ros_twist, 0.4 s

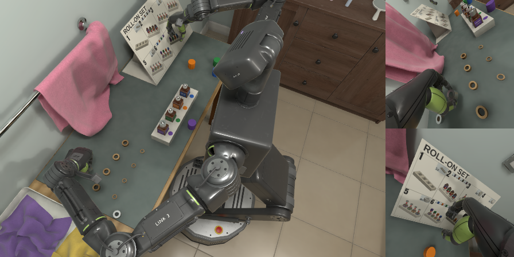R 352 -426 983, 0 0 -100, 91 -42 -1, 33, tips 15 23 124, 23 71 125, 6 71 125, -10 41 66, -21 39 60. L 509 211 863, 9 1 -100, -11 99 0, 12, tips 15 -28 124, 16 -64 125, 7 -45 64, -10 -42 56, -22 -42 51. Base. Camera 95 491 1836, 7 -49 -87, -97 -25 6

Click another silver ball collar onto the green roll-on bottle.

right_twist: {linear: {x: 0.000, y: 0.000, z: 0.000}, angular: {x: 0.00, y: 0.00, z: 0.00}}
right_gripper: {position: 0.033}
right_thumb: {thumb_x: 0.000, thumb_y: 0.000, thumb_z: 0.000}
right_index: {index_x: 0.000, index_y: 0.000, index_z: 0.000}
right_middle: {middle_x: 0.000, middle_y: 0.000, middle_z: 0.000}
right_ring: {ring_x: 0.000, ring_y: 0.000, ring_z: 0.000}
right_little: {little_x: 0.000, little_y: 0.000, little_z: 0.000}
left_twist: {linear: {x: -0.080, y: -0.129, z: 0.033}, angular: {x: -0.01, y: 0.01, z: 0.16}}
left_gripper: {position: 0.000}
left_thumb: {thumb_x: 0.000, thumb_y: 0.000, thumb_z: 0.000}
left_index: {index_x: 0.000, index_y: 0.000, index_z: 0.000}
left_middle: {middle_x: 0.000, middle_y: 0.000, middle_z: 0.000}
left_ring: {ring_x: 0.000, ring_y: 0.000, ring_z: 0.000}
left_little: {little_x: 0.000, little_y: 0.000, little_z: 0.000}
cmd_vel: {linear: {x: 0.000, y: 0.000}, angular: {z: 0.000}}
